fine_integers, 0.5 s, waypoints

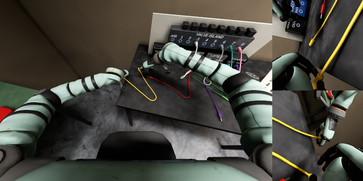R 554 -68 75, 35 0 -94, -2 100 -1, 14, tips 14 21 91, 14 58 91, 5 37 62. L 541 93 14, 32 30 -90, -75 66 -5, 3, tips 15 -28 90, 15 -49 91, 5 -38 53. Base. Head 0 52. Camera 124 0 519, 52 0 -85, 0 -100 0
55411,-6789,7526,-357,27879,-34,1416,1420,2073,9052,1410,5819,9133,534,3679,6239,54105,9265,1436,-11332,24587,1938,344,1461,-2754,8986,1524,-4889,9121,543,-3828,5252,0,0,0,10,9078

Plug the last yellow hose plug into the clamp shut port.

61399,-3498,7295,-4758,26766,1847,1477,1402,2061,9052,1435,5815,9122,535,3681,6250,54101,9289,1434,-11332,24590,1931,0,1504,-3410,8693,1625,-4194,8725,547,-3756,5329,1,13,4,19,9078
